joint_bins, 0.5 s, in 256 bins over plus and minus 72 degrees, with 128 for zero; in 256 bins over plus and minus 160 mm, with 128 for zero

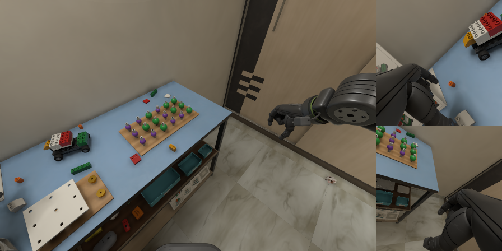R joints 119 81 -107 134 76 -69 46, 432 -271 199, 0 -1 -100, 98 17 -1, 30, tips 13 10 105, 12 69 105, 5 36 63, -8 34 55, -18 33 50. L joints 93 120 -96 127 53 -71 60, 301 551 113, -5 4 -100, -67 -74 1, 53, tips 12 5 104, 13 -84 105, 5 -36 62, -8 -34 55, -18 -33 50. Torso joints 633. Base. Head 0 46. Camera 131 0 525, 70 0 -72, 0 -100 0

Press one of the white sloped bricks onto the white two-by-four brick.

128 128 128 128 129 128 128 96 128 128 128 128 128 128 128 128 128 128 128 128 128 128 128 122 129 114 126 114 141 148 168 128 128 128 128 128 128 128 128 128 128 128 128 128 128 128 126 128 128 128 128 128
